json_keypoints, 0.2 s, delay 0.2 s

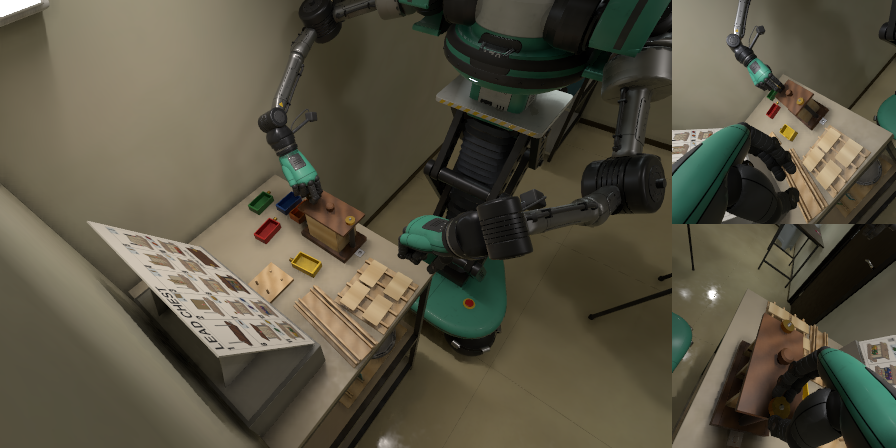R 437 -278 939, 1 0 -100, 22 98 0, 18, tips 14 29 124, 23 60 125, 7 62 125, -10 43 56, -22 41 51. L 526 135 1109, 9 -1 -100, 21 98 0, 13, tips 15 -33 124, 24 -61 125, 7 -61 125, -10 -40 66, -21 -39 60. Base. Camera 862 297 1672, -41 -48 -78, -67 74 -9
{"right": {"points": [435.7, -277.9, 1058.9, 432.6, -295.8, 938.8, 440.6, -259.2, 939.0], "thumb": [14.0, 29.0, 124.4], "index": [23.3, 60.5, 124.8], "middle": [6.6, 62.4, 124.7], "ring": [-9.8, 42.8, 56.0], "little": [-21.6, 41.3, 51.1]}, "left": {"points": [515.8, 137.0, 1229.0, 529.7, 151.5, 1109.5, 522.8, 119.0, 1109.4], "thumb": [14.7, -32.6, 124.2], "index": [23.8, -60.7, 125.0], "middle": [6.5, -60.9, 124.9], "ring": [-9.7, -40.3, 65.9], "little": [-21.3, -39.3, 59.7]}, "base": [0.0, 0.0, 0.000]}

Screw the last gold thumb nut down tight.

{"right": {"points": [435.9, -276.8, 1059.3, 432.8, -297.4, 939.2, 441.7, -255.7, 939.4], "thumb": [13.7, 25.9, 124.7], "index": [23.6, 63.6, 124.9], "middle": [6.4, 65.6, 124.8], "ring": [-9.9, 42.2, 56.2], "little": [-21.2, 41.1, 51.3]}, "left": {"points": [516.0, 137.7, 1228.8, 529.8, 152.1, 1109.3, 523.0, 119.7, 1109.2], "thumb": [14.7, -32.6, 123.9], "index": [24.4, -61.4, 125.3], "ring": [-9.7, -40.3, 66.0], "little": [-21.2, -39.4, 59.7]}, "base": [0.1, 0.0, 0.000]}
